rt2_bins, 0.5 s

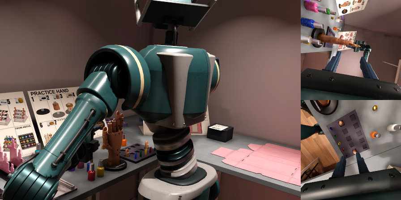R 373 -341 166, 0 1 -100, 98 -19 0, 30. L 291 43 183, 38 -93 0, 0 0 100, 56. Base. Camera -479 772 527, 58 -79 -18, -79 -60 7

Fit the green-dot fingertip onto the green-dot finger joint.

0 131 97 75 127 127 128 185 128 128 128 128 128 128 125 128 128 128
